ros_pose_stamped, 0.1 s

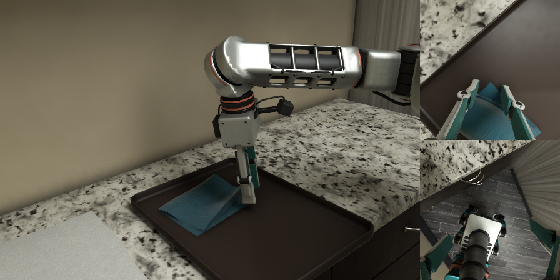R 418 29 1159, 0 0 -100, 51 -86 0, 144. L 386 568 960, 7 -11 -99, -99 11 -8, 46. Camera -339 528 1376, 91 15 -39, 14 -99 -5
right_pose: {position: {x: 0.4178, y: 0.0286, z: 1.1587}, orientation: {x: -0.964, y: -0.266, z: 0.000, w: 0.001}}
right_gripper: {position: 0.1439}
left_pose: {position: {x: 0.3856, y: 0.5685, z: 0.9598}, orientation: {x: 0.665, y: -0.744, z: 0.064, w: 0.010}}
left_gripper: {position: 0.0455}

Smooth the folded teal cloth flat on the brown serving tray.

right_pose: {position: {x: 0.4179, y: 0.0287, z: 1.1586}, orientation: {x: -0.964, y: -0.266, z: 0.000, w: 0.001}}
left_pose: {position: {x: 0.3849, y: 0.5691, z: 0.9598}, orientation: {x: 0.659, y: -0.750, z: 0.055, w: 0.015}}
left_gripper: {position: 0.0514}
